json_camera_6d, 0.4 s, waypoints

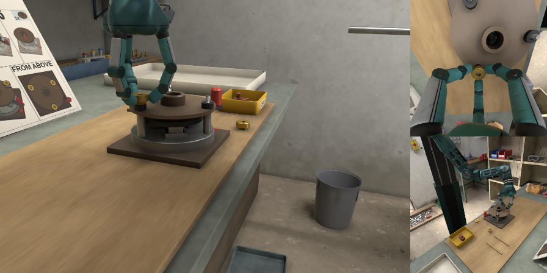R -107 -70 552, -2 94 33, 57 28 -77, 28, tips 0 -23 153, 19 11 153, -19 11 153. Base. Camera 237, 2 -94 -34
{"arm": {"position": [-0.107, -0.070, 0.552], "rotation": [0.824, -0.176, 0.539, 0.566, 0.283, -0.774], "gripper": 0.028, "thumb": [0.000, -0.023, 0.153], "index": [0.019, 0.011, 0.153], "middle": [-0.019, 0.011, 0.153]}, "base": [0.000, 0.000, 0.000]}

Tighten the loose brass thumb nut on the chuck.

{"arm": {"position": [-0.106, -0.070, 0.554], "rotation": [0.116, -0.330, 0.937, 0.993, 0.056, -0.104], "gripper": 0.030, "thumb": [0.000, -0.024, 0.153], "index": [0.020, 0.012, 0.152], "middle": [-0.020, 0.012, 0.153]}, "base": [0.000, 0.000, 0.000]}
